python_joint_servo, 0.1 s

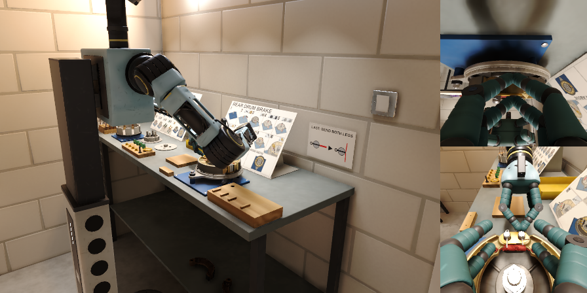R joints 28 39 -52 98 106 -52 17, 417 0 132, -4 90 -43, 100 4 0, 54, tips 19 -35 131, 19 35 131, -19 34 131, -19 -34 131. L joints 47 52 -77 99 -72 41 23, 429 66 83, 3 -77 -64, 100 4 0, 0, tips 19 4 131, 19 -6 131, -19 -6 130, -19 5 131. Torso joints 814. Base. Camera -308 -1103 527, 54 79 -29, 82 -57 0
right.servo_j([0.488, 0.689, -0.900, 1.712, 1.843, -0.909, 0.301])
right.gripper.move(0.054)
right.move_thumb(0.019, -0.035, 0.131)
right.move_index(0.019, 0.035, 0.131)
right.move_middle(-0.019, 0.034, 0.131)
right.move_ring(-0.019, -0.034, 0.131)
left.servo_j([0.815, 0.906, -1.344, 1.733, -1.261, 0.711, 0.401])
left.gripper.move(0.000)
left.move_thumb(0.019, 0.004, 0.131)
left.move_index(0.019, -0.006, 0.131)
left.move_middle(-0.019, -0.006, 0.130)
left.move_ring(-0.019, 0.005, 0.131)
torso.move(0.814)
base.move(0.000, 0.000, 0.000)

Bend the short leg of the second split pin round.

right.servo_j([0.490, 0.690, -0.895, 1.707, 1.850, -0.916, 0.295])
right.move_middle(-0.019, 0.035, 0.131)
right.move_ring(-0.019, -0.035, 0.131)
left.servo_j([0.817, 0.900, -1.348, 1.728, -1.270, 0.709, 0.409])
left.move_thumb(0.019, -0.007, 0.126)
left.move_index(0.019, 0.011, 0.122)
left.move_middle(-0.019, 0.009, 0.123)
left.move_ring(-0.019, -0.011, 0.123)
